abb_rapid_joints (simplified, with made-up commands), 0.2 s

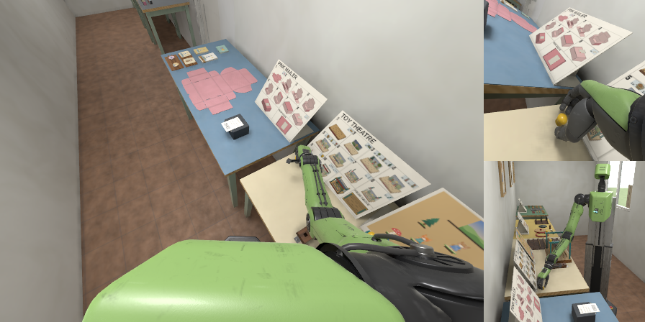R joints 19 12 55 -29 15, 608 -296 821, 17 -4 -98, 95 -25 18, 34, tips 15 22 124, 24 71 125, 6 71 125, -10 40 66. Torso joints 857. Base. Camera 117 2 1596, 51 2 -86, 3 -100 0
MoveAbsJ [19.3,11.7,55.2,-28.8,15.3], v10, fine, tool0;
g_MoveTo 33.9;
Set_thumb [14.7,22.4,123.9];
Set_index [23.7,71.5,124.9];
Set_middle [6.4,71.3,124.8];
Set_ring [-10.1,40.0,65.6];
Set_torso [856.7];
Set_base [0.0,0.0,0.0];

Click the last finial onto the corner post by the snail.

g_MoveTo 26.8;
Set_thumb [14.7,26.4,123.9];
Set_index [23.7,67.5,124.9];
Set_middle [6.4,67.3,124.8];
Set_ring [-10.1,40.0,65.7];
